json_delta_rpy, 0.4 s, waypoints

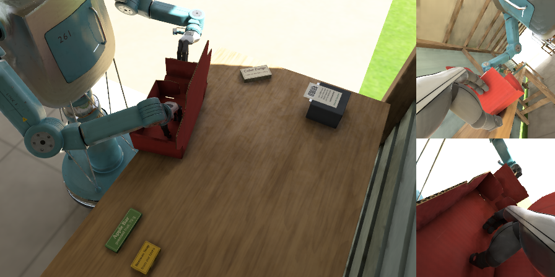R 447 -11 798, 11 3 -99, -17 98 1, 59, tips 15 10 124, 21 85 125, 4 84 125. L 358 233 842, 23 -73 -64, -18 61 -77, 62, tips 15 -8 124, 21 -84 125, 4 -87 125. Base. Camera 857 -576 1689, -26 52 -81, 90 43 0

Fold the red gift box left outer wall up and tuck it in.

{"right": {"position": {"x": -0.9, "y": -0.8, "z": -6.9}, "rotation": {"roll": 0.0, "pitch": 0.3, "yaw": 0.0}, "grip": 0.58, "thumb": {"thumb_x": 0.9, "thumb_y": 3.8, "thumb_z": 0.4}, "index": {"index_x": 0.2, "index_y": 0.5, "index_z": 0.1}, "middle": {"middle_x": 0.0, "middle_y": -0.1, "middle_z": 0.0}}, "left": {"position": {"x": -7.8, "y": -0.3, "z": -18.6}, "rotation": {"roll": 0.9, "pitch": 0.5, "yaw": 3.1}, "grip": 0.67, "thumb": {"thumb_x": 0.2, "thumb_y": 0.5, "thumb_z": 0.0}, "index": {"index_x": 0.1, "index_y": -3.9, "index_z": 0.0}, "middle": {"middle_x": 0.9, "middle_y": 1.0, "middle_z": -0.1}}, "base": {"forward": 0.0, "left": -0.1, "turn_left": 0.0}}
